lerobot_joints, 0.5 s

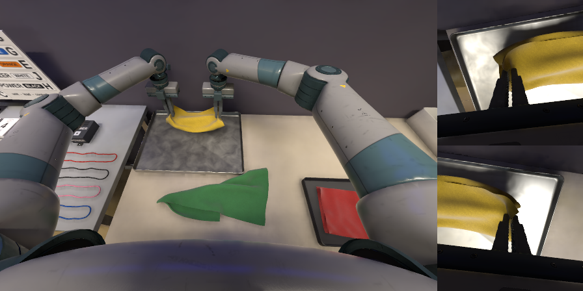R joints 82 7 -91 68 -97 85 -118, 690 22 108, 0 0 -100, -2 -100 0, 6. L joints 71 35 -72 81 74 -94 42, 693 257 107, 0 0 -100, -1 -100 0, 7. Torso joints 748. Base. Camera 129 3 661, 56 2 -83, 3 -100 0
{"right_j1.pos": 82.0, "right_j2.pos": 6.8, "right_j3.pos": -91.0, "right_j4.pos": 67.5, "right_j5.pos": -96.6, "right_j6.pos": 85.0, "right_j7.pos": -118.0, "right_grip.pos": 5, "left_j1.pos": 70.9, "left_j2.pos": 35.4, "left_j3.pos": -71.6, "left_j4.pos": 81.4, "left_j5.pos": 73.6, "left_j6.pos": -94.2, "left_j7.pos": 42.1, "left_grip.pos": 5, "t1.pos": 747.8, "forward.pos": 0.0, "left.pos": 0.0, "turn_left.pos": 0.0}

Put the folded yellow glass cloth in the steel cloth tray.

{"right_j1.pos": 77.6, "right_j2.pos": 6.5, "right_j3.pos": -91.6, "right_j4.pos": 62.9, "right_j5.pos": -98.4, "right_j6.pos": 79.1, "right_j7.pos": -122.5, "right_grip.pos": 6, "left_j1.pos": 66.5, "left_j2.pos": 34.6, "left_j3.pos": -71.0, "left_j4.pos": 75.8, "left_j5.pos": 72.5, "left_j6.pos": -87.9, "left_j7.pos": 37.5, "left_grip.pos": 4, "t1.pos": 747.9, "forward.pos": 0.0, "left.pos": 0.0, "turn_left.pos": 0.0}
